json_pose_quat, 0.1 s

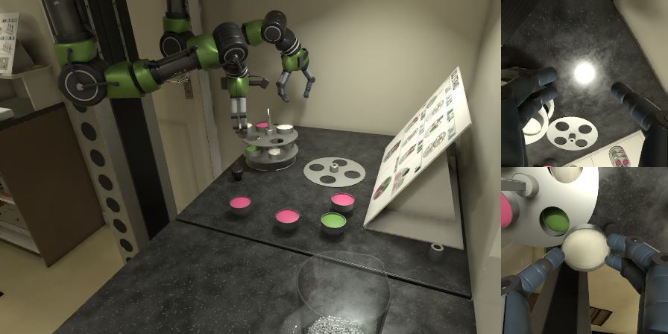R 344 21 1010, 2 -2 -100, 35 -94 2, 44, tips 0 -31 145, 12 32 147, -12 30 147. L 410 301 1013, 0 0 -100, 71 70 0, 59, tips 0 39 145, 12 -37 146, -12 -38 146. Base. Camera 771 -762 1353, -41 78 -48, 90 43 -7
{"right": {"position": [0.344, 0.021, 1.010], "rotation": [0.009, 0.984, 0.179, 0.006], "gripper": 0.044, "thumb": [0.000, -0.031, 0.145], "index": [0.012, 0.032, 0.147], "middle": [-0.012, 0.030, 0.147]}, "left": {"position": [0.410, 0.301, 1.013], "rotation": [0.001, -0.387, -0.922, 0.001], "gripper": 0.059, "thumb": [0.000, 0.039, 0.145], "index": [0.012, -0.037, 0.146], "middle": [-0.012, -0.038, 0.146]}, "base": [0.000, 0.000, 0.000]}

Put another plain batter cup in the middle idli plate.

{"right": {"position": [0.348, 0.061, 1.004], "rotation": [0.004, 0.978, 0.209, 0.010], "gripper": 0.030, "thumb": [0.000, -0.018, 0.142], "index": [0.012, 0.020, 0.145], "middle": [-0.012, 0.019, 0.145]}, "left": {"rotation": [0.000, -0.388, -0.922, 0.001], "gripper": 0.060, "index": [0.012, -0.038, 0.146]}}
